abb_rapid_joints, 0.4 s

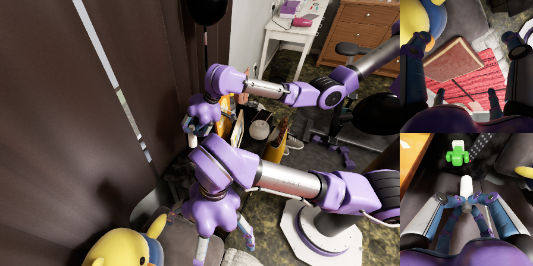R joints 50 -16 60 15 -106 9, 824 -111 981, 41 -8 -91, 78 54 31, 19, tips 0 -16 176, 18 0 176, 1 23 178, -22 -2 178. L joints 55 -1 60 44 -143 128, 759 298 1007, 8 19 -98, -24 -95 -20, 195, tips 0 110 179, 110 0 179, 0 -110 179, -110 0 179. Camera 743 452 1568, 7 -67 -74, -100 -4 -6
T_ROB_R: MoveAbsJ [50.4,-16.2,59.6,14.9,-106.0,9.0], vmax, fine, tool0;
T_ROB_R: g_MoveTo 19.4;
T_ROB_R: Set_thumb [0.0,-15.8,176.4];
T_ROB_R: Set_index [17.9,-0.4,176.3];
T_ROB_R: Set_middle [1.4,23.1,178.1];
T_ROB_R: Set_ring [-21.6,-2.0,177.7];
T_ROB_L: MoveAbsJ [54.9,-1.0,60.3,44.0,-142.9,127.8], vmax, fine, tool0;
T_ROB_L: g_MoveTo 195.4;
T_ROB_L: Set_thumb [0.0,109.8,178.8];
T_ROB_L: Set_index [109.9,0.0,178.8];
T_ROB_L: Set_middle [0.0,-109.9,178.8];
T_ROB_L: Set_ring [-109.9,0.0,178.8];

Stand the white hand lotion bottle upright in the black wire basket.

T_ROB_R: MoveAbsJ [47.7,-16.5,69.5,24.5,-118.8,10.6], vmax, fine, tool0;
T_ROB_R: g_MoveTo 4.7;
T_ROB_R: Set_thumb [0.0,-11.8,174.1];
T_ROB_R: Set_index [17.2,-0.3,176.0];
T_ROB_R: Set_middle [-6.4,7.8,169.9];
T_ROB_R: Set_ring [-8.6,6.5,170.6];
T_ROB_L: MoveAbsJ [54.9,-1.0,60.3,43.9,-142.9,127.7], vmax, fine, tool0;
